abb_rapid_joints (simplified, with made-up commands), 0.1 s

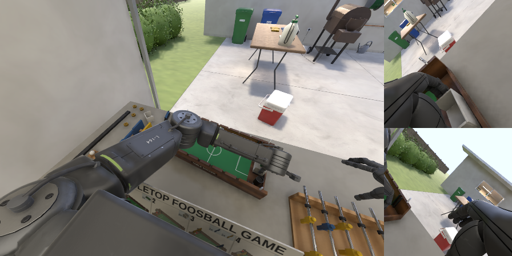R joints 90 108 -102 129 -103 20 -173, 428 -368 197, 39 14 -91, 86 31 41, 81, tips 13 -10 103, 18 89 104, 3 89 105, -11 90 102, -24 88 86. L joints 74 -7 -100 81 39 -77 90, 474 -168 47, -4 0 -100, -99 14 3, 53, tips 13 -5 104, 20 -71 105, 5 -71 105, -9 -36 47, -18 -35 43. Torso joints 694. Base. Camera 125 26 582, 62 24 -75, 36 -93 0
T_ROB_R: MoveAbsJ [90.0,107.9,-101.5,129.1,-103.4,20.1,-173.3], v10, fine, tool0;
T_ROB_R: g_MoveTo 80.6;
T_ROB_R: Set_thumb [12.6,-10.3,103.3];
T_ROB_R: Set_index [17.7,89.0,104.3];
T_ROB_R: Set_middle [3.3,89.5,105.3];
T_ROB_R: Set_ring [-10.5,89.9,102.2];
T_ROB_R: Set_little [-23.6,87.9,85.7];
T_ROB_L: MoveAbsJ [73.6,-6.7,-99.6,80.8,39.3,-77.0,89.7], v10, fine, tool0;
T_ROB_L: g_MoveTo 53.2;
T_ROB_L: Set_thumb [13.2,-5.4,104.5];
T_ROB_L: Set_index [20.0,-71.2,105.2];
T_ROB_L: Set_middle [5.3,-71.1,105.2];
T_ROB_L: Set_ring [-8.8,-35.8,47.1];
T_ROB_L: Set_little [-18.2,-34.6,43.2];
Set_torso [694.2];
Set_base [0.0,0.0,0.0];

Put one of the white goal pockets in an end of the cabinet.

T_ROB_R: MoveAbsJ [90.0,107.8,-101.5,129.0,-103.4,20.1,-173.3], v10, fine, tool0;
T_ROB_L: MoveAbsJ [73.4,-6.6,-100.4,81.6,37.1,-77.3,91.1], v40, fine, tool0;
T_ROB_L: g_MoveTo 38.2;
T_ROB_L: Set_thumb [14.0,-23.9,102.9];
T_ROB_L: Set_index [19.8,-65.4,104.8];
T_ROB_L: Set_middle [5.2,-64.3,104.3];
T_ROB_L: Set_ring [-9.0,-36.0,46.7];
T_ROB_L: Set_little [-17.9,-34.6,43.3];
Set_base [0.3,0.1,0.0];
